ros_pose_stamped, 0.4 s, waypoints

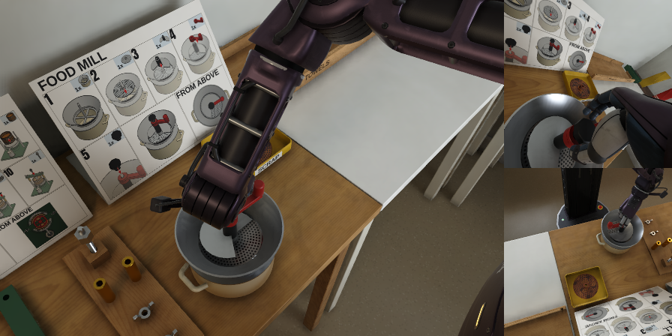R 468 -40 205, 0 0 -100, 53 -85 1, 47, tips 12 10 104, 20 69 106, 5 69 105, -9 34 54, -18 32 48. Base. Camera 189 223 804, 39 -47 -79, -77 -64 0
pose: {position: {x: 0.4682, y: -0.0397, z: 0.2048}, orientation: {x: 0.961, y: 0.276, z: 0.001, w: 0.003}}
gripper: {position: 0.0469}
thumb: {thumb_x: 0.0122, thumb_y: 0.0096, thumb_z: 0.1041}
index: {index_x: 0.0199, index_y: 0.0690, index_z: 0.1057}
middle: {middle_x: 0.0050, middle_y: 0.0691, middle_z: 0.1050}
ring: {ring_x: -0.0086, ring_y: 0.0344, ring_z: 0.0536}
little: {little_x: -0.0178, little_y: 0.0324, little_z: 0.0481}
base: {forward: 0.0000, left: 0.0000, turn_left: 0.000}

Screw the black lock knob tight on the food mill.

pose: {position: {x: 0.4673, y: -0.0402, z: 0.2049}, orientation: {x: 0.755, y: 0.656, z: -0.001, w: -0.002}}
gripper: {position: 0.0464}
thumb: {thumb_x: 0.0120, thumb_y: 0.0097, thumb_z: 0.1039}
index: {index_x: 0.0191, index_y: 0.0698, index_z: 0.1058}
middle: {middle_x: 0.0048, middle_y: 0.0689, middle_z: 0.1049}
ring: {ring_x: -0.0086, ring_y: 0.0343, ring_z: 0.0544}
little: {little_x: -0.0176, little_y: 0.0324, little_z: 0.0496}
base: {forward: -0.0001, left: 0.0001, turn_left: 0.001}
